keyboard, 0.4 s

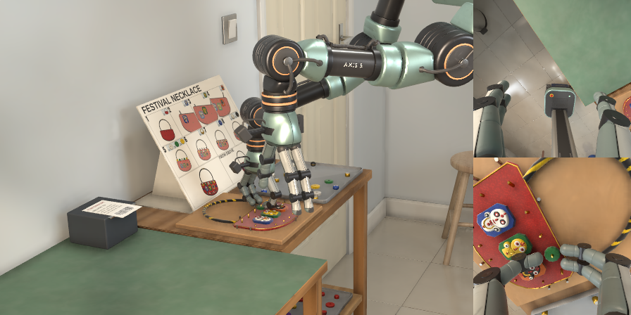R 30 677 1811, 0 100 0, -62 0 79, 23, tips 0 -21 129, 12 19 130, -12 19 131. L 59 456 1286, 0 100 0, -41 0 91, 126, tips 0 75 145, 12 -74 147, -12 -74 147. Base. Camera 699, -1 29 96, 100 4 0

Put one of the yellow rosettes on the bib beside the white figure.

R> d1 r14
